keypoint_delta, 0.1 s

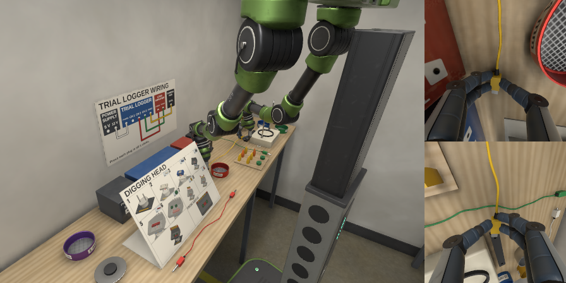R 222 696 1389, -19 94 27, -78 -31 55, 8, tips 0 -13 144, 12 12 146, -12 13 146. L -47 747 1070, -20 98 4, 75 18 -64, 9, tips 0 14 144, 12 -12 146, -12 -12 146. Base. Camera 766, 2 47 88, 100 -4 0

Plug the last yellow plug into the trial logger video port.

R500500500494498505506503496t500519491i500485493m500483492 L504487501492497507506501495t500473485i500524488m500524488 B500500500
